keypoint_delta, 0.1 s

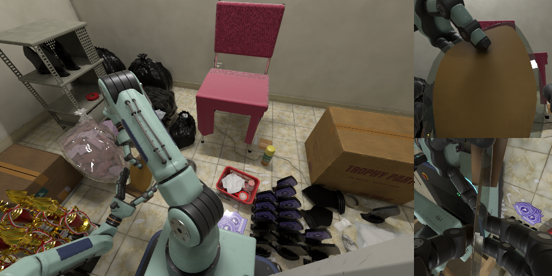R -299 667 448, 47 58 -67, 34 58 74, 4, tips 0 -19 175, 15 8 177, -15 7 177. L -317 735 404, 40 -19 90, 91 2 -41, 152, tips 0 89 177, 15 -88 178, -15 -88 178. Camera 1095, 0 74 67, 100 0 0

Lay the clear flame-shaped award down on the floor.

R500500500501501503498496497t500525488i500479489m500480490 L500500500490500504510500496t500493500i500507500m500507500
